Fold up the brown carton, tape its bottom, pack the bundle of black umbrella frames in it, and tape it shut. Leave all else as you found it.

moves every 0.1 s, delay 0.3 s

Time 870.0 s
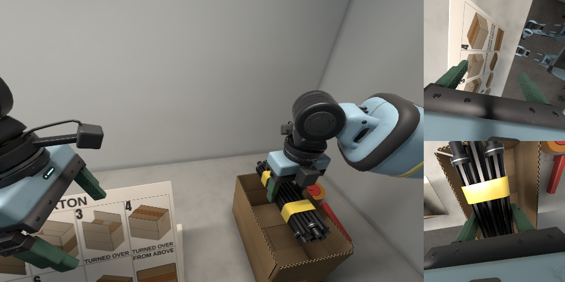C534 R544586316500600500598501521061e614546285 L450566287517598504519500402100e370538267 E500534

hold
Re501495499
Re501487499
Re502481498
Re501478497
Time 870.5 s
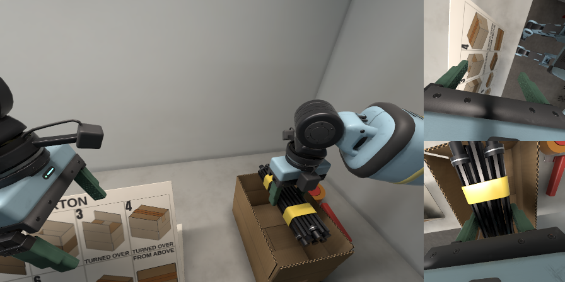C534 R546589317500600500598500521061e615548284 L450566287517599504519500402100e370538267 E500534

Re501476496
Re500476496
Re498478497
R499497500e498475496
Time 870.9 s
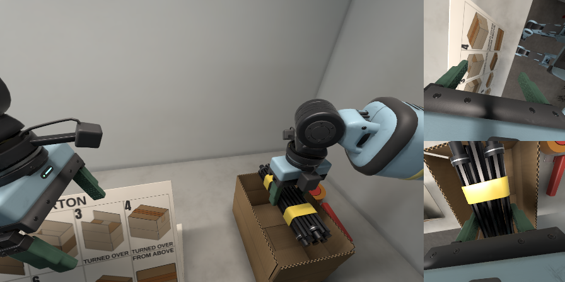C534 R546589316500600500598500521061e616540283 L450565286517599504519500402100e370538267 E500534

Re497481498
hold
hold
hold
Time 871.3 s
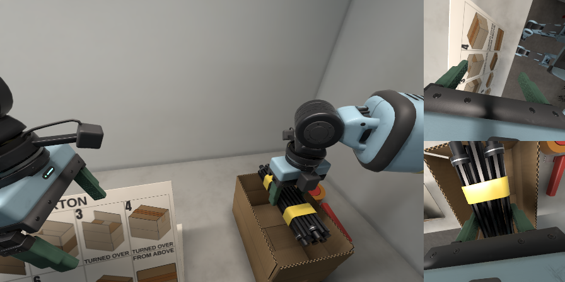C534 R546589316500600500598500521061e615530282 L450565287517599504519500402100e370538267 E500534

hold
R500509499
R500520498
R500527498
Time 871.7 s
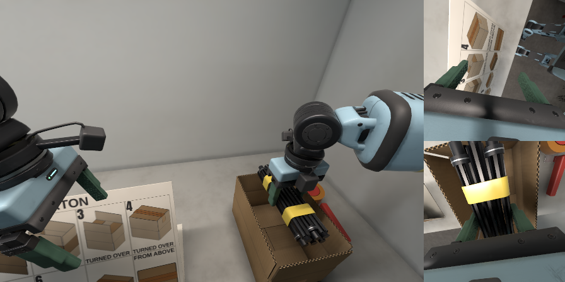C534 R546590317500600500598500521061e614529282 L450567287517599504519500402100e370538267 E500534

R500528499e500510503
R500529499
R500529499
R500529500
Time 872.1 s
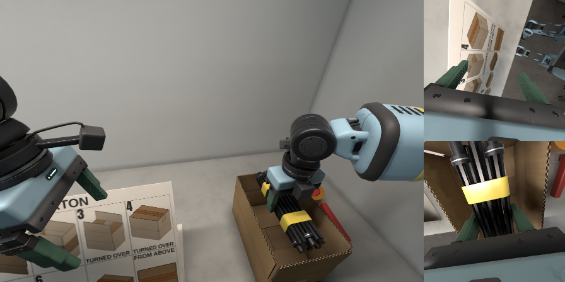C534 R546598316500600500598500521061e615533283 L450566287517599504519500402100e370538267 E500534

R501532500
R500531500e497513504
R500530499
R500530499
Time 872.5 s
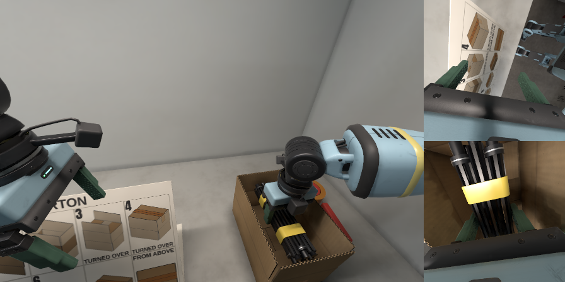C534 R546611316500600500598500521061e614538284 L450565286517598504519500402100e370538267 E500534

R501531498
R501523499
R500515501e497505502
R500510501
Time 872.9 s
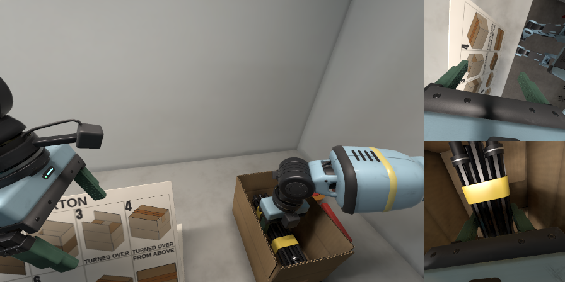C534 R546625316500600500598500521061e613545286 L450565287517599504519500402100e370538267 E500534

R500508500
R500507499
R500506500
hold
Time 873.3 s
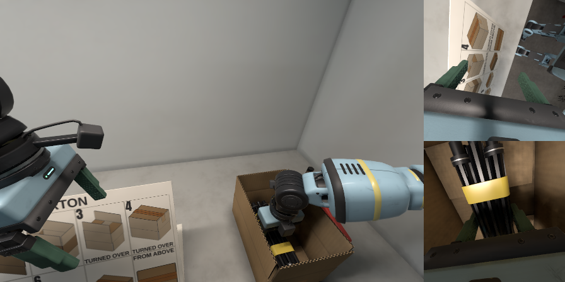C534 R546634316500600500598500521061e611549287 L450566287517599504519500402100e370538267 E500534

R501501499
hold
hold
R501503499500500500521
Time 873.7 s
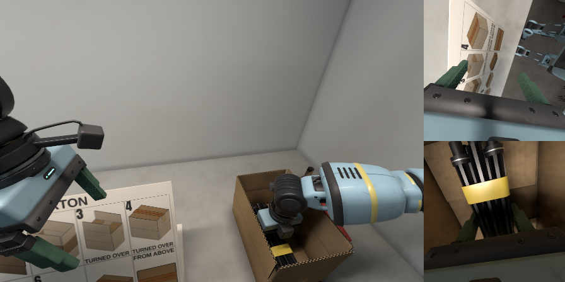C534 R546637316499600500598500521061e611550287 L450566287517599504519500402100e370538267 E500534

R501500499
R500484500
R500465501
R499457501e505476496
R499456500
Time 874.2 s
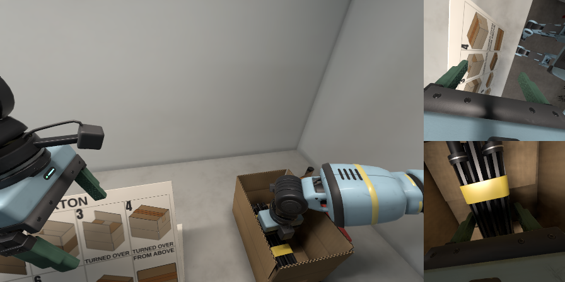C534 R547637316499600500598500521082e611551287 L450566287517599504519500402100e370538267 E500534

R499456499
R499456499
R500457499e501479495
R500458500
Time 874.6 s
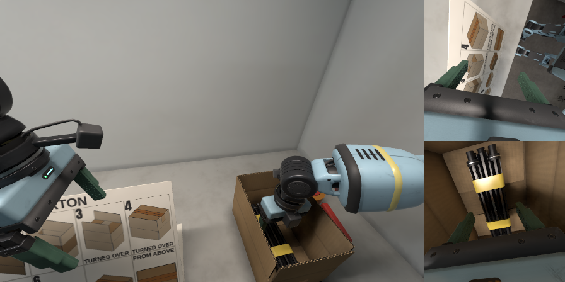C534 R546619316499600501598500521082e614541285 L450565286517598504519500402100e370538267 E500534

R500462501499498500500
R501467503500496500494
R501477507500493500500
R500486510500489501487e498493500
